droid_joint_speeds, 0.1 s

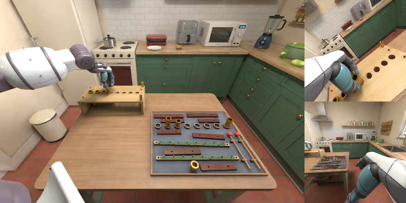R joints 13 58 64 111 116 -102 3, 401 -551 1152, -7 55 -83, 92 35 15, 119, tips 21 -13 152, 30 130 154, 6 130 155. L joints 134 105 -104 113 60 -63 46, 547 707 975, 3 2 -100, -85 -53 -3, 23, tips 21 -36 153, 34 -78 154, 9 -80 154. Torso joints 410. Base. Head 40 38. Camera 211 56 1374, 60 51 -61, 65 -76 0

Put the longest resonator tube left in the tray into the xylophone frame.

[0.00, -0.01, 0.00, -0.01, 0.00, -0.01, -0.01, 0.00, 0.000, 0.000, 0.000, 0.000, 0.000, 0.000, 0.000, 0.000, 0.000, 0.03, 0.03, -0.18, 0.02, -0.11, 0.12, 0.07, 0.93, 0.013, 0.000, 0.000, 0.000, 0.000, 0.000, 0.000, 0.000, 0.000, 0.005, 0.000, 0.000, 0.00, 0.00, 0.00]
